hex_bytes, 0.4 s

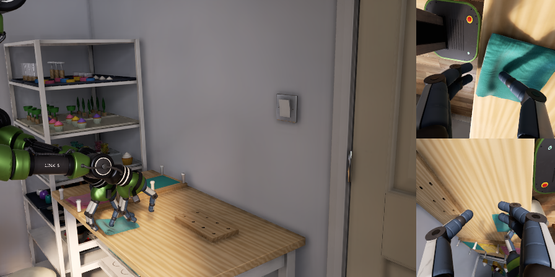R -225 500 1228, 15 92 37, -90 28 -34, 44, tips 0 -31 146, 12 30 147, -12 30 147. L -378 581 1325, -9 99 -8, 76 12 64, 46, tips 0 32 146, 12 -31 147, -12 -31 147. Base. Camera 1383, -1 21 98, 100 3 0

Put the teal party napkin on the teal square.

800800800800800800A498008008008008008008008008007FF7E1807800800800A368007F37EF800800800800800800800800800
